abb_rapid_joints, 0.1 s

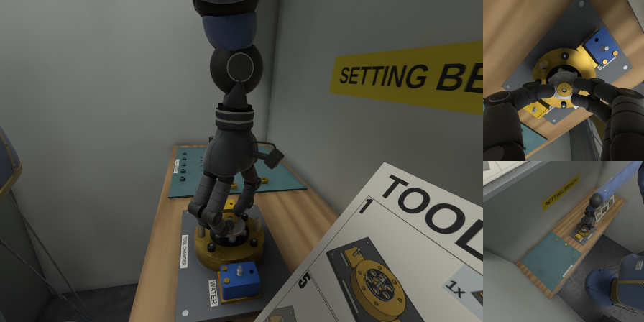R joints 131 57 -132 132 -72 11 -45, 562 -351 74, 0 0 -100, -92 -40 0, 26, tips 0 -25 158, 15 24 161, -15 23 160. Torso joints 617. Camera 394 -649 328, 49 79 -37, 86 -51 5
MoveAbsJ [131.0,57.0,-132.3,131.8,-71.5,11.3,-45.1], vmax, fine, tool0;
g_MoveTo 26.4;
Set_thumb [0.0,-25.4,158.2];
Set_index [15.2,23.6,160.6];
Set_middle [-15.2,23.5,159.9];
Set_torso [617.4];

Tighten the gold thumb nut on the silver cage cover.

MoveAbsJ [131.6,56.9,-133.0,131.9,-71.0,11.1,-68.0], vmax, fine, tool0;
g_MoveTo 27.0;
Set_thumb [0.0,-25.4,158.8];
Set_index [15.2,22.9,160.5];
Set_middle [-15.2,23.0,160.7];
